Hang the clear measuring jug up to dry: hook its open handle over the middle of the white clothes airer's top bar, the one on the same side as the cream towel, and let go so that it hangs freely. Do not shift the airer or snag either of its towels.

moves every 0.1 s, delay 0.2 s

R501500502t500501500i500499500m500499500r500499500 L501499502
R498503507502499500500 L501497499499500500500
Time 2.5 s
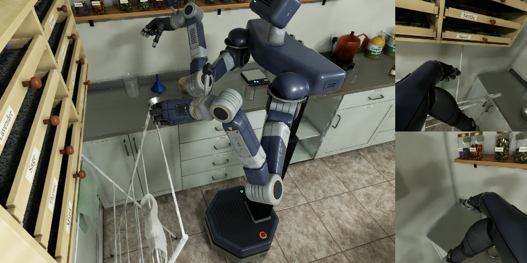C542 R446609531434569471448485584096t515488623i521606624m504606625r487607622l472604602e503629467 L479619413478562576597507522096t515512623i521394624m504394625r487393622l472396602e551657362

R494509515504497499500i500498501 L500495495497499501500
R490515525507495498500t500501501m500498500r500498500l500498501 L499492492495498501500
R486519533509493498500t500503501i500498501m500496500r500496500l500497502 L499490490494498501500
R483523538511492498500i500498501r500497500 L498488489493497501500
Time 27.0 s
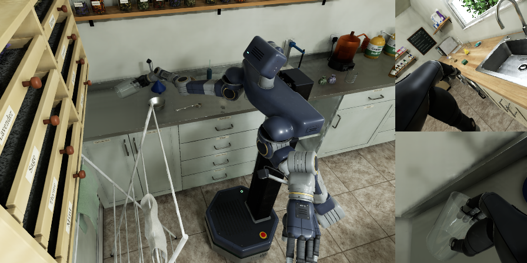C542 R388729635407528476493550586037t515520625i521572625m504572625r488573622l473576609e483690561 L557663315490590458520543588096t515512623i521394624m504394625r487393622l472396602e610693362

Rt500505500i500495500m500495500r500495500l500495500
Rt500505500i500495500m500495500r500495500l500495500
Rt500505500i500495500m500495500r500495500l500495500
Rt500505500i500495500m500495500r500495500l500495500
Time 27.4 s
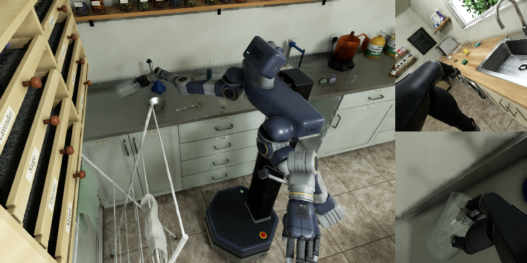C542 R388729635407528476493550586025t515526625i521566625m504566625r488567622l473571609e483690561 L557663315490590458520543588096t515512623i521394624m504394625r487393622l472396602e610693362

Rt500505500i500495500m500495500r500495500l500495500
Rt500505500i500494500m500495500r500495500l500495500
Rt500505500i500494500m500495500r500495500l500495500
Rt499506500i500494500m500495500r500495500
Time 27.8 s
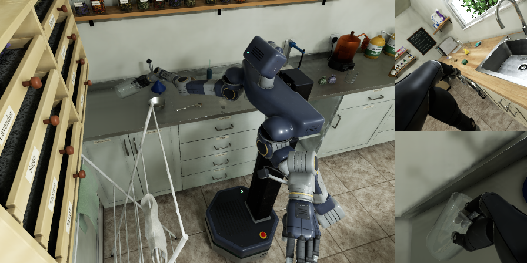C542 R388729635407528476493550586013t515532625i521560626m504559625r488560622l473565609e483690561 L557663315490590458520543588096t515512623i521394624m504394625r487393622l472396602e610693362

Rt500501500i500499500m500495500r500495500l500501500
Rt500509497i500495498m500499499r500493500l500499500
Rt502523491i499488495m500497497
Rt503535484i498481492m500494496
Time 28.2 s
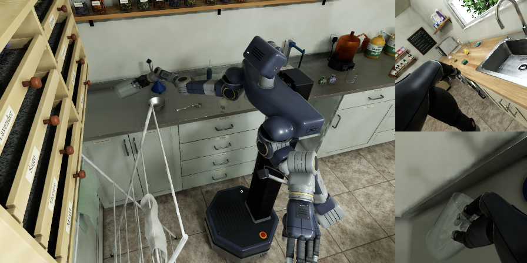C542 R388729635407528476493550586007t515533626i521556627m504553626r488554622l473561609e483690561 L557663315490590458520543588096t515512623i521394624m504394625r487393622l472396602e610693362

Rt504536481i498479490m500493496l500497499
Rt503533483i500478490l500497499
R502498500t502530484i502477489m501492496 L501498500
R501493500t499529485l499499500e499491500 L501493500e499492499
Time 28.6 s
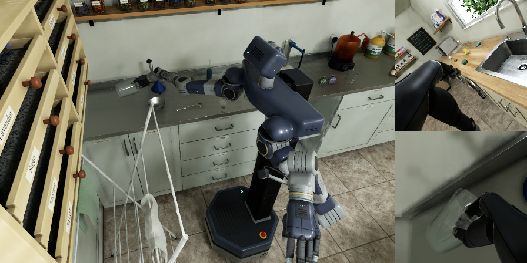C542 R388728635407528476493550586000t517541623i517555625m504551623r488549622l473560609e483690561 L557663315490590458520543588096t515512623i521394624m504394625r487393622l472396602e610693362

R501484500t498530484m501494497l498499500e500483501 L502485500e499485499
R502476501e500478500 L502478500e499479499
R502472500e499477498 L502474500e499474498
R501475499e499479499 L502477500e499476498
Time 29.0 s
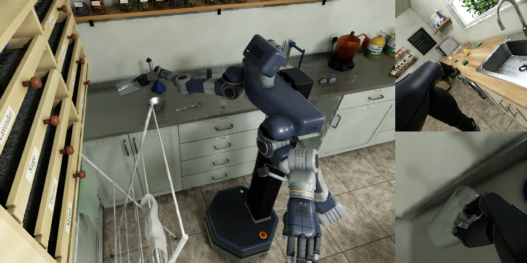C542 R388725635407528476493550586000t520540623i522555626m505550623r488549622l474559609e482686561 L557659315490590458520543588096t515512623i521394624m504394625r487393622l472396602e610689362

R501480499e500481500 L502481500e499481500
R501481500t496530484l499499500e501481500 L501481500e499481500
R501479500e500481500 L501480500e499480500
R502478500e500481500 L502480500e500480500
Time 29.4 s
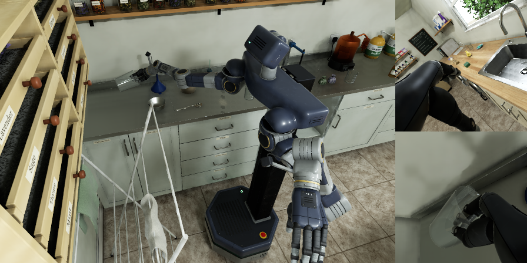C542 R388715635407528476493550586000t520540623i522555626m505550623r488549622l473559609e482677561 L557649315490590459520543588096t515512623i521394624m504394625r487393622l472396602e610679362

R502478500e500480500 L502480499e500479500
R501480500e500481501 L502481499e500481500
R501482500e500483501 L502483500e499483500
R501486500t495529485l500498500e501485501 L501487500e500487501
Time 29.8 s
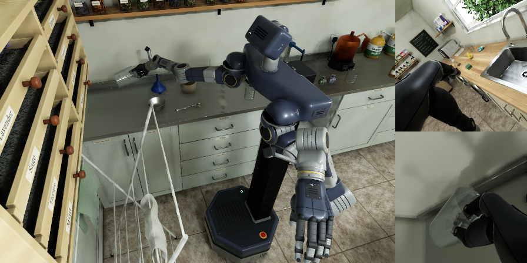C542 R388706635407528476493550586000t519540623i522555626m505550623r488549622l474559609e482668561 L557640315490590458520543588096t515512623i521394624m504394625r487393622l472396602e610671362

R502493500e502490502 Le500493502
hold
hold
Rt494529484m500494496
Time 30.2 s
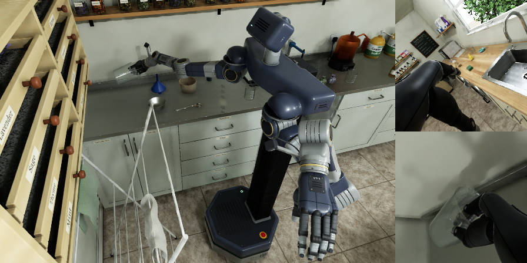C542 R388701635407528476493550586000t519540624i522555626m505550623r488549622l474559609e482662561 L557635315490590458520543588096t515512623i521394624m504394625r487393622l472396602e610665362

hold
R502496498
R506492492501499497500
R511487484502498493500t493529485i497478489l501498499
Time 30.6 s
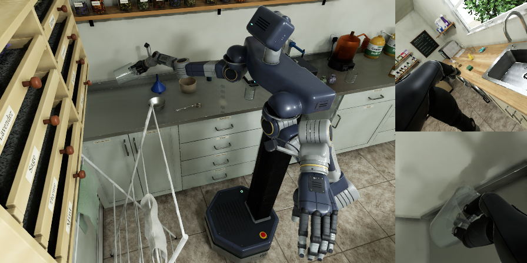C542 R388701635407528476493550586000t519540624i522555626m505550623r488549622l474559609e483662561 L557635315490590458520543588096t515512623i521394624m504394625r487393622l472396602e610665362

R516481474503498491500
R520477468504497489500
R523474462506495487500m499494497l500499500
R526473458506495485500e492489450
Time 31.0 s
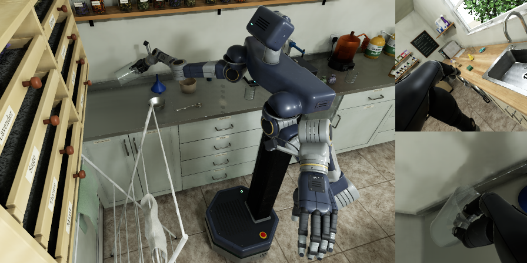C542 R392697629411537475496549587000t519540624i522555626m505550623r488549622l474558609e477659550 L557635316490590458520543588096t515512623i521394624m504394625r487393622l472396602e610665362

R528472456506495486500e495487451
R529473456506495487500
R529474455506494488500
R530476455506494489500t492530485
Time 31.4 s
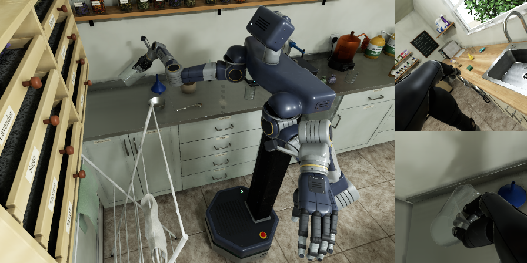C542 R403687611422557474500542591000t518540624i522555626m504549623r488549622l474559609e473655528 L557635315490590458520543588096t515512623i521394624m504394625r487393622l472396602e610665362

R530477455507495490500e509496456
R531479455507495491500e513498454
R531480454508495493500e517502454
R532482454508495494500e521505454
